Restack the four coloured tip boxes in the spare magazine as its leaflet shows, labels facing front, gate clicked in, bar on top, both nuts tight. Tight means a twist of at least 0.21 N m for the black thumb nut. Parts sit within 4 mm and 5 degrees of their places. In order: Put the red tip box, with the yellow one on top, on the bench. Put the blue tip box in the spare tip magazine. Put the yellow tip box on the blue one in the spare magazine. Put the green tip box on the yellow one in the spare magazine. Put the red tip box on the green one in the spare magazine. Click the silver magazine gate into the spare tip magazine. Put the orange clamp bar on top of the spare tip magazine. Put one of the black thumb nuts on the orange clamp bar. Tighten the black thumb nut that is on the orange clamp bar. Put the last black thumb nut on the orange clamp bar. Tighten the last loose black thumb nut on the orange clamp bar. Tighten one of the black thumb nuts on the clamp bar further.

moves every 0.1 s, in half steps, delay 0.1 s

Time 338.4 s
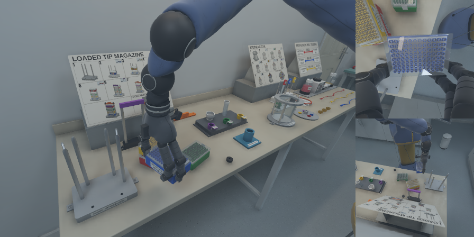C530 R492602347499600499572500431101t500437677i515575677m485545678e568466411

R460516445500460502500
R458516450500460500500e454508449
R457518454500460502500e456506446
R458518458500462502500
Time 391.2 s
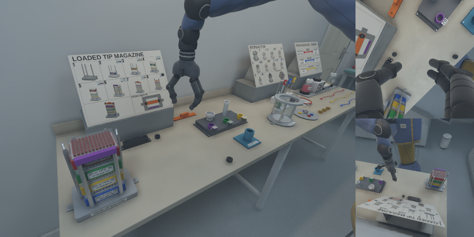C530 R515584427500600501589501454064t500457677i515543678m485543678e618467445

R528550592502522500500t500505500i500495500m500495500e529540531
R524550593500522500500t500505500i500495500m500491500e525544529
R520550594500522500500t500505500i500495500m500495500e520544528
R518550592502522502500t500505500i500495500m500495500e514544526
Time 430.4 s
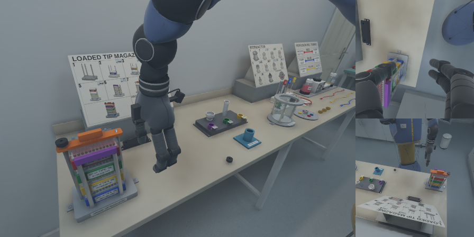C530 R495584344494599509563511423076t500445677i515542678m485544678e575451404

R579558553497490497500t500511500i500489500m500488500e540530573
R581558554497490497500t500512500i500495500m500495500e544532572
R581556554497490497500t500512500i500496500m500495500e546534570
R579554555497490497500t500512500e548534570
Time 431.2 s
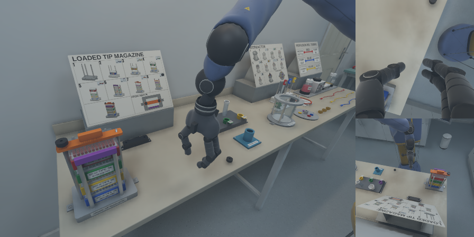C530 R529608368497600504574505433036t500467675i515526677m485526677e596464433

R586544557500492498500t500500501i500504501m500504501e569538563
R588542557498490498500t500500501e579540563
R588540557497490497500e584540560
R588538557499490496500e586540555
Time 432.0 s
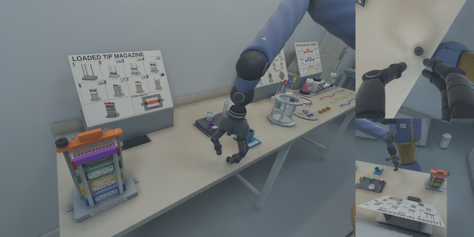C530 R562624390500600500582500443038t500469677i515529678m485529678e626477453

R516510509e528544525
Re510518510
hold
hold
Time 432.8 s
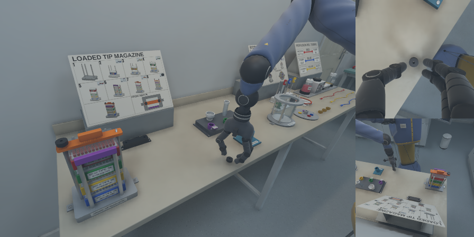C530 R567628393500600500583500444038t500469677i515529678m485530678e632484458

R497504503e512534516
R497506503e512538518
R497506503e512536516
R498508500e509534512
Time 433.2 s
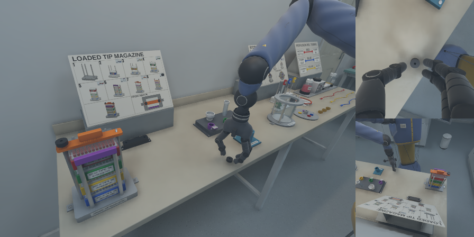C530 R566629394500600500583500444038t500469677i515529678m485530678e633491460

R500508498e509534512
R502508498e509536512
R502510498e509536512
R500510498e509534512
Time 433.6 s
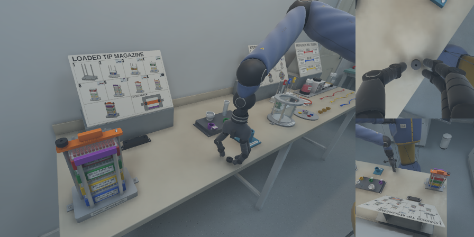C530 R566631395500600500583500444038t500469677i515529678m485530678e634497462

R500508498e508532510
R500508498e508534510
R502508498e508528509
R502508498e505520505
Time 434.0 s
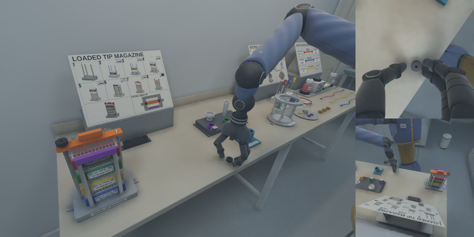C530 R566633395500600500583500444038t500469677i515529678m485530678e634502464

R502498498e507504503
hold
hold
hold
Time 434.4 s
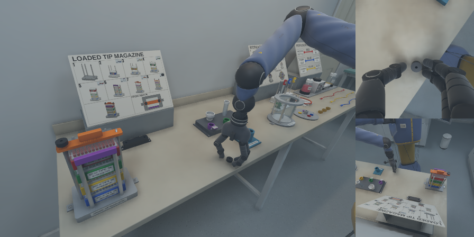C530 R566633395500600500583500444039t500469677i515529678m485530678e634502464

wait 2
Rt500504499i500497500m500497500
Rt500513499i500489500m500489500
R499496496t500512500i500489500m500488500
Rt500510500i500490500m500489500
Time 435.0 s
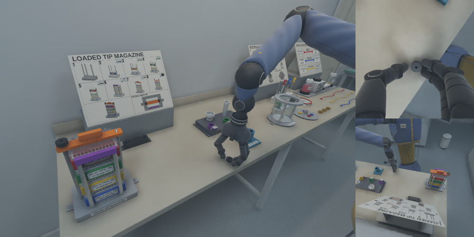C530 R566633395500600500583500444021t500478676i515521678m485522678e634502464

Rt500503499i500497499m500497499
Rt500507497i500495498m500496498
Rt500509496i500494497m500495497
Rt500506497i500495498m500496498
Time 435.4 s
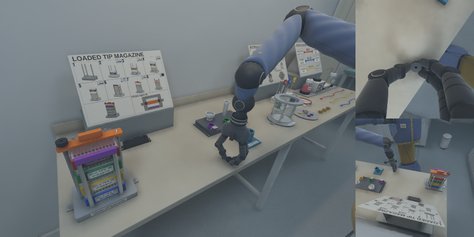C530 R566633395500600500583500444017t500480676i515520678m485519678e634502464

Rt500507497i500493498m500495498
Rt500507498m500495499
hold
hold
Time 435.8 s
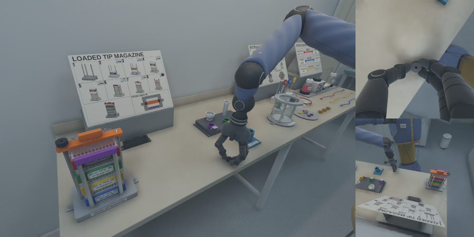C530 R566633395500600500583500444017t500480676i515520678m485519678e634502464

hold
R495486495
R488476492
R466464485
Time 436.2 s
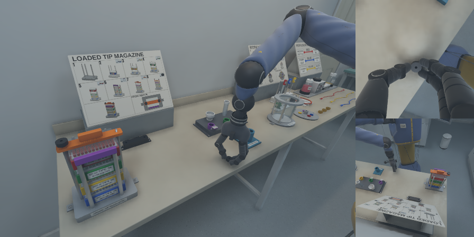C530 R565631394500600500583500444017t500480676i515520678m485519678e633501463

R444456477
R420446470
R411442466e432458470
R407436465e431454464
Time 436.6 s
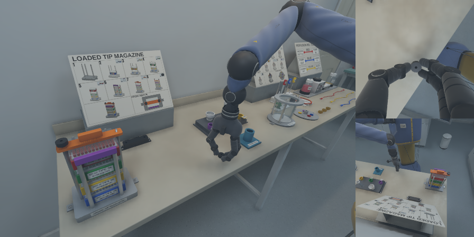C530 R552623390500600500583500444017t500480676i515520678m485519678e624496460

R407432465e434456461
R409430466e441458462
R411428466e445460463
R413426468e446460460
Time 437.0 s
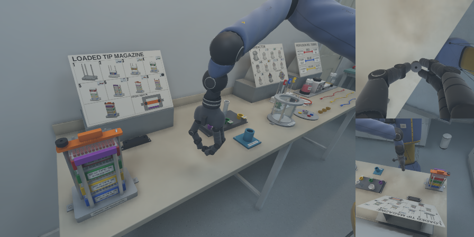C530 R533609383501600500583500444017t500480676i515520678m485519678e609485451

R413422466e450458458
R417420467e453458455
R421418466e459440443
R420416468e461424433
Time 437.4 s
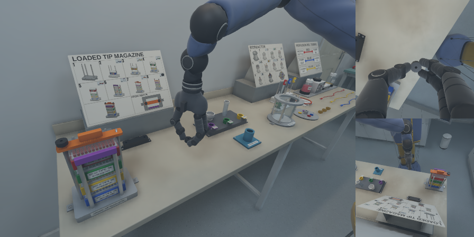C530 R513591376501600500583499444017t500480676i515520678m485519678e596472438

R421418466e461434433
R419422464e456456440
R417430467e453472445
R413440468e447478442
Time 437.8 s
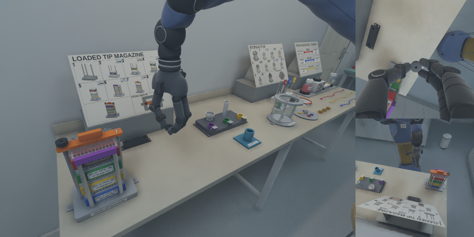C530 R498577371501600500583499444017t500480676i515520678m485519678e589462427

R413452466t500508497e442484439
R408464463t500509496i500492497m500494498e436488432
R401472460500500502500t500508497m500495498e436476413
R402482462t500509497m500494498e435482410
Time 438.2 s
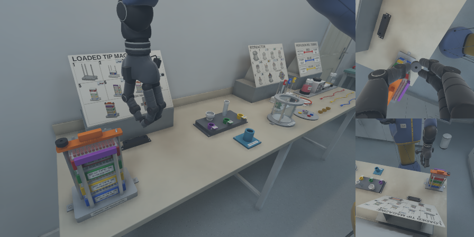C530 R479568364501600500583499444016t500481676i515520678m485519678e577458413

R407490465t500510497i500491497m500493498e436500422
R431500474t500510496e448516448
R456504485e465516471
R482502494
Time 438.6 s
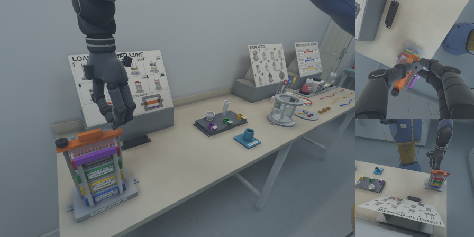C530 R461567358501600500583499444016t500481676i515520678m485519678e564456396

R495500495t500506498i500493498m500495499
hold
hold
Rm500495498
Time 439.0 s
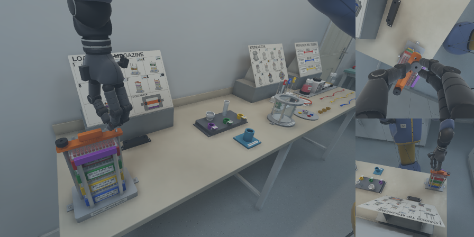C530 R460568358500600500583500444016t500481676i515520678m485519678e562457395

hold
R502498500
R504502501
R505504503
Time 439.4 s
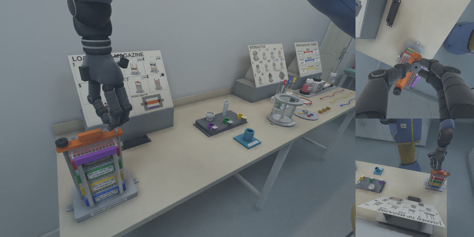C530 R460568358500600500583500444016t500480676i515520678m485519678e562457395

R503504503
R503504503
R503504503
R505504505
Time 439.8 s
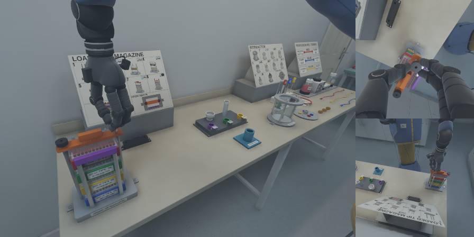C530 R460570359500600500583500444016t500480676i515520678m485519678e563458397

R503504505
R503506503
R502506502
R502508500
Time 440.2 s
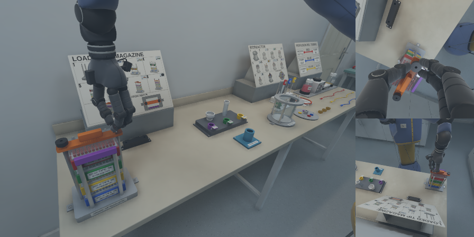C530 R461571361500600500583500444016t500480676i515520678m485519678e563458398

R502508498
R502508498
R502506498
R502504498
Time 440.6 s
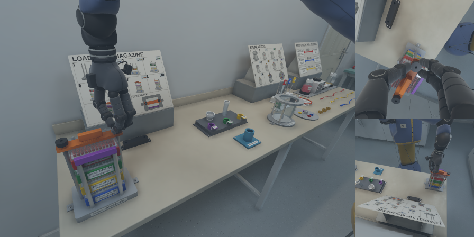C530 R461573361500600500583500444017t500480676i515520678m485519678e563460399

R502502498
Rt500508497i500492497
Rt500510496i500491497m500494498
Rt500511496m500493498
R502500498500512500500t500515494i500488496m500490497
R502500498500534500500i500487495m500489496
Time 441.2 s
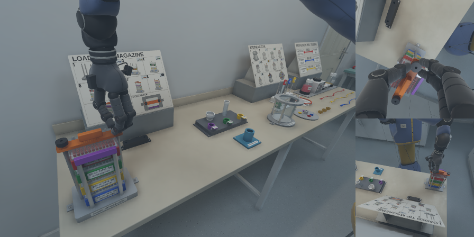C530 R461574361500600500581500441016t500481676i515519678m485519678e563460399

R504500499500552500500t500516493
R503500497500558500500i500487496e492522512
R503500497500560500500
R505500497500558500500e496504499
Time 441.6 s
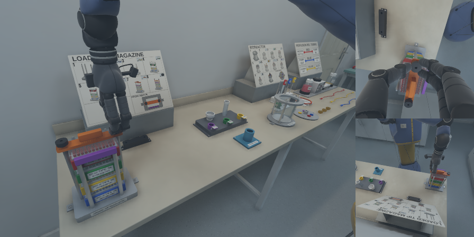C530 R461574361500600500553500415015t500481676i515519677m485518677e562464402

R505500497500558500500e496496493
R505500495500558500500
R505500495500552500500t500508497i500494498m500494498
R505500495500538500500t500501500i500501500m500501500e494508499
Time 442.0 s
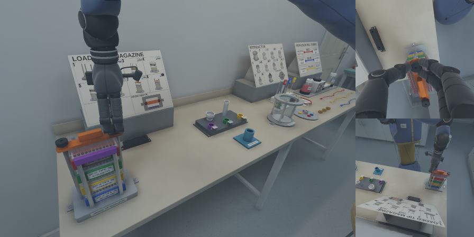C530 R462574361500600500515500401015t500480676i515518678m485518677e562464403

R505500495500526500500t500499500i500502500m500502500e497492488
R505500495500520500500t500498500i500503500m500503500
R503494495500512500500t500500499i500501500m500501500e497492488
R501480496500506500500t500499499i500502500m500501500
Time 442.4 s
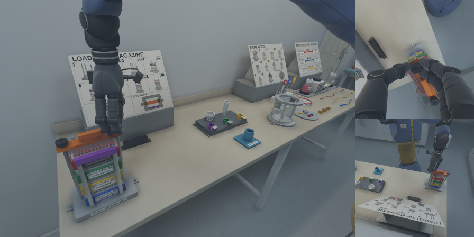C530 R462574361500600500500500400021t500478676i515521678m485522678e563462401

R502470491502500500500t500492500i500508500m500508500
R504470489502496500500t500480500i500517500m500517500
R508478480504492501500t500491500i500508500m500508500
R514490468509486502500t500490500i500511500m500511500
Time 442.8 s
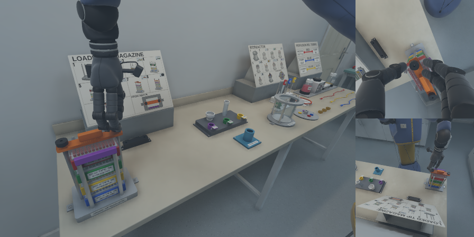C530 R463569359499600501502501400047t500463676i515533678m485533678e564458399

R518500459511482502500i500506500m500506500
R519502453513480501500t500488500i500514500m500514500
R520504453513480501500t500494500i500507500m500507500
R520504453513480501500t500488500i500512500m500512500
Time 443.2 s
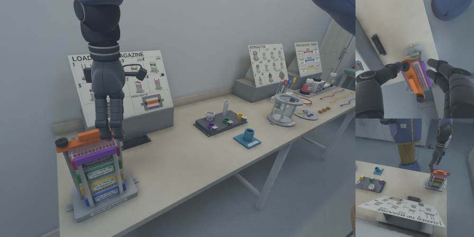C530 R466569351497600509516510402067t500455676i515544678m485544678e563454393

R521502455513480501500t500494500i500506500m500506500
R521502455513478501500t500488500i500512500m500512500e494478462
R519506457511480502500t500495500i500506500m500506500
R515510466509484502500t500488500i500512500m500512500
